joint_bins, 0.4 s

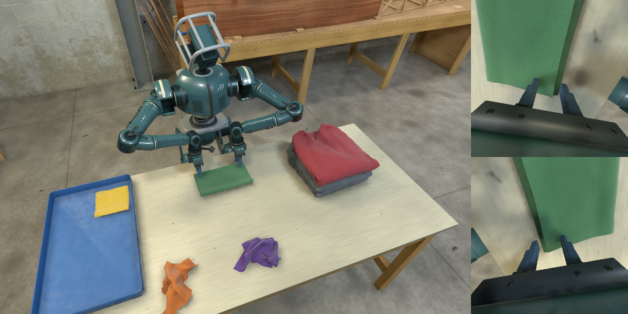R joints 87 39 -116 137 -123 75 15, 299 -128 835, 18 0 -98, 98 -2 18, 42. L joints 82 33 -110 133 -122 80 15, 301 94 833, 18 0 -98, -98 2 -18, 42. Torso joints 379. Base. Camera 1317 -288 1938, -67 24 -70, 34 94 0

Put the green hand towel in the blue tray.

126 128 127 128 125 128 129 97 127 128 127 129 125 128 129 97 128 128 128 128
